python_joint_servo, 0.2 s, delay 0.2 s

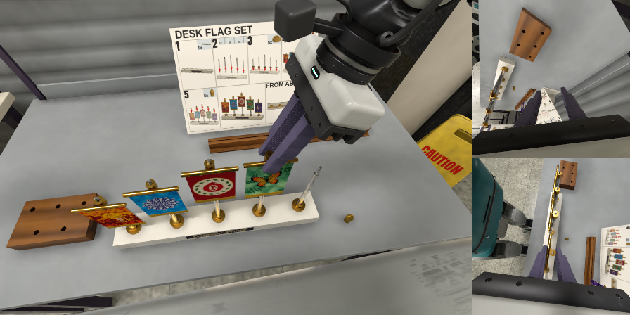R joints 125 51 -109 130 -63 64 -16, 330 -101 262, 1 34 -94, 100 -4 0, 22. L joints 84 93 -78 97 123 -68 -51, 461 411 263, 42 -53 -74, 78 62 0, 51. Torso joints 353. Base. Head -10 55. Camera 141 -12 551, 56 -10 -82, -17 -99 0
right.servo_j([2.179, 0.891, -1.907, 2.262, -1.091, 1.119, -0.277])
right.gripper.move(0.022)
left.servo_j([1.469, 1.617, -1.356, 1.698, 2.147, -1.189, -0.895])
left.gripper.move(0.051)
torso.move(0.353)
base.move(0.000, 0.000, 0.000)
head.move(-0.172, 0.960)

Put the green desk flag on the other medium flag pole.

right.servo_j([2.172, 0.895, -1.913, 2.276, -1.107, 1.109, -0.269])
right.gripper.move(0.000)
